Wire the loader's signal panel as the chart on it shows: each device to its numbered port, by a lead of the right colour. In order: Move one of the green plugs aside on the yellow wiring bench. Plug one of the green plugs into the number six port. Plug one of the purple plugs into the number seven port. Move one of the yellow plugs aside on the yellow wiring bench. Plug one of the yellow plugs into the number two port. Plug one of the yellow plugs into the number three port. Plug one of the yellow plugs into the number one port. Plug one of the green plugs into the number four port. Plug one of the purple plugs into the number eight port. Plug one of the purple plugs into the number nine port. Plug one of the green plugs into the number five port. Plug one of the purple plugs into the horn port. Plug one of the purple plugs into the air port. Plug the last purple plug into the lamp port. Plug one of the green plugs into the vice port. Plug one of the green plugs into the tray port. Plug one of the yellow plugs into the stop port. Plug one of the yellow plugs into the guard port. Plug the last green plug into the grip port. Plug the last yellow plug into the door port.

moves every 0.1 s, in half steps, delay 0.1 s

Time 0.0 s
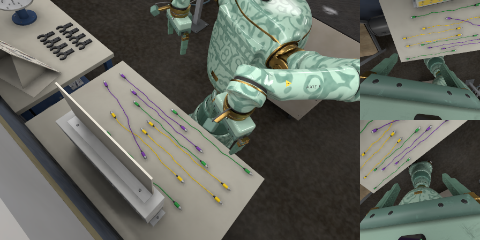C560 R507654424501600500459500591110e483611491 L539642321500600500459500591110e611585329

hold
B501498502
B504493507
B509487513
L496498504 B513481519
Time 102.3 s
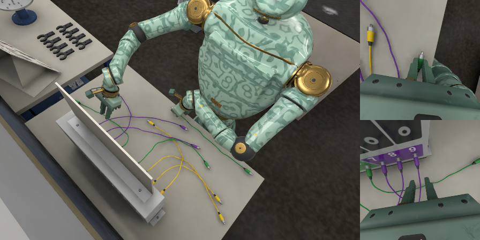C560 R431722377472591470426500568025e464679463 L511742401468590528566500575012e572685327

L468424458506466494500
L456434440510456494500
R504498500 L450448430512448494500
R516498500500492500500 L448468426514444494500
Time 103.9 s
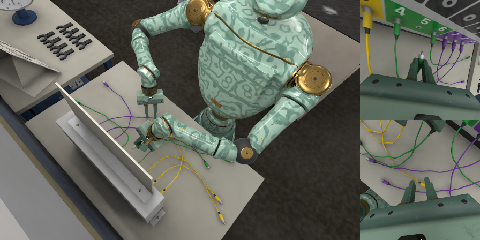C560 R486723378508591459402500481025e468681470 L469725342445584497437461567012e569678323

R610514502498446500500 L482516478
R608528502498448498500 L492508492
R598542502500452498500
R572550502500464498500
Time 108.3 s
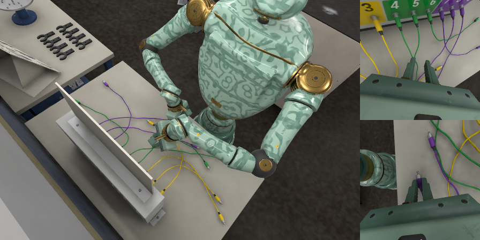C560 R522740378535591477445500417012e477695458 L489718346453588512479476595024e580673310

R462420482500534500500 L558500522484558498500
R448418476500546500500 L558500522484558500500
R438420474500554500500e472466492 L556500522486556502500
R434418472500558500500 L556502520486556504500
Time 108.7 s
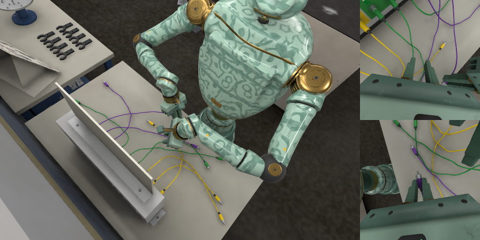C560 R513722374527591468424500435012e470688456 L501718350460590519521489597024e586671306

R436422472500558500500 L554502520486554504500
R434432470500558500500 L546500518490546504500
R434448470500558500500 L534500512492534504500
R432468470500560500500 L518500506496520502500
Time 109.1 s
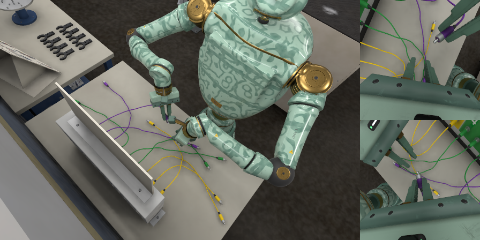C560 R499706367511591459404500474012e464679453 L512718354465590524554499584024e592671303

R434486472500560500500 L506500504
R434496472500558502500
R434498470500558502500e502498472
R430502466500558502500
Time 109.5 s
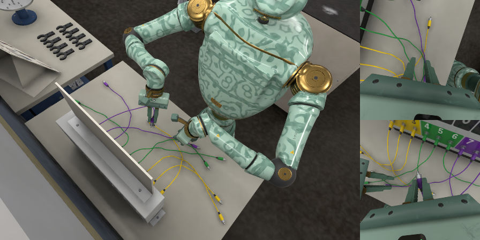C560 R484703361492591459402500519012e461674448 L513718355466591525559500581024e593671302

R424504460500558502500
R416508450500554502500
R412512442498548502500
R426514446498536502500
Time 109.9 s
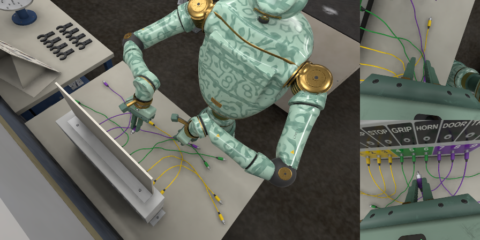C560 R466705351476591466418500557012e462673439 L513718355466591525559500581024e594671302

R448510458498520502500
R470506472
R486504486500502500500
R494502494
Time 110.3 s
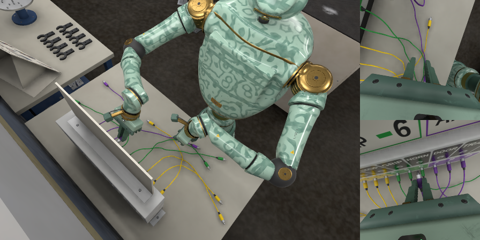C560 R456707343471591469427500568012e464673430 L513718355466591525559500581024e593671302

hold
hold
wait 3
R502498502
hold
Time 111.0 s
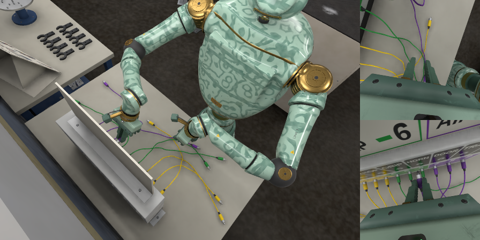C560 R456707342471591469427500568012e464673429 L513718355466591525559500581024e594671302

hold
R502500500
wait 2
R496498500
R488498500
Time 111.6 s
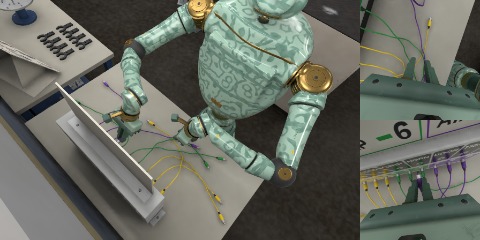C560 R456707342471591469427500568012e464673429 L513718355466591525559500581024e594671302

R484498498
R482498496500498500500
R486498492
R488498490
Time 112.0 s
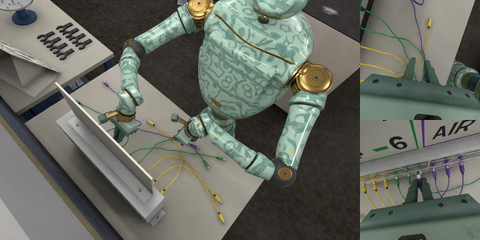C560 R452707341472591469426500568012e464673429 L513718355466591525559500581024e594671302

R486498486
R484498482
R484498482
R484498482
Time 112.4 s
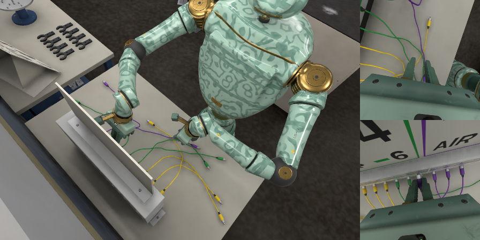C560 R450707339473591470426500567012e465672426 L513718355466591525559500581024e593671302

hold
R490500490496500504500
R496500496
R504500502
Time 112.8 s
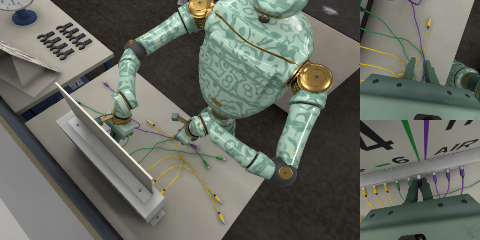C560 R450707339472591470427500568012e465671425 L513718355466591525559500581024e593671302

R504500504 L500500498
hold
R504498502
hold
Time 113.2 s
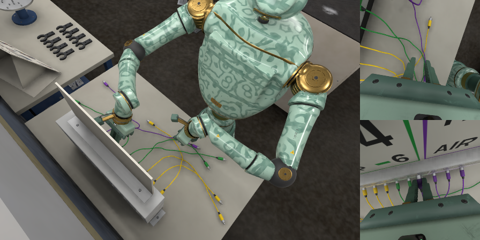C560 R450707339471590469426500568012e465672427 L513718355466591525559500581024e594671302

R504498502500500500512 L502498500
L512498490
L526500478
R504490504 L548500458
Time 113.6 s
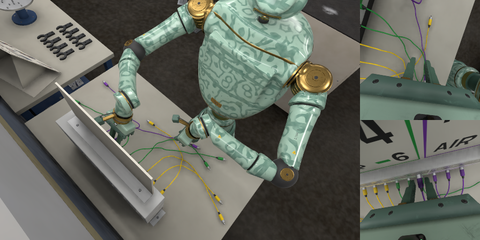C560 R450707339471590469426500568024e465672427 L515718353466591525559500581024e595670302

R506478506 L566500440
R516466516 L576500430
R528462528 L578500428
R546472536500492498500 L574500432
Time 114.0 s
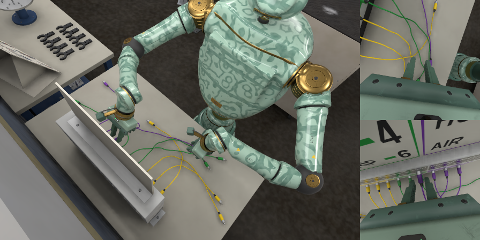C560 R453702341471590469426500568024e464671428 L529718340465590525559500581024e612668297

R562486540500482498500 L568500438
R578498536502466500500 L546500456
R588502528502452500500 L526500476
R590502518502444498500 L512500490
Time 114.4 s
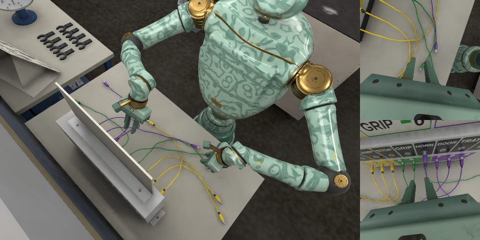C560 R467699349477590464415500553024e461670435 L542718328465590525559500581024e630663296

R590502510502440498500
R586502506500440498500e510520500 L500500500498502500500
R584502504500442498500e512522494
R584502504500440498500e512518488
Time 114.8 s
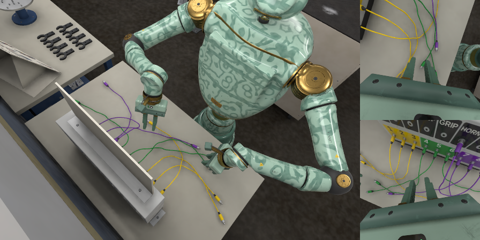C560 R486699351495591458401500512024e462674437 L543718327466591525560501580024e632663296

R586502504500440500500
R584506506500442500500
R584514506502442498500
R584530504502442498500
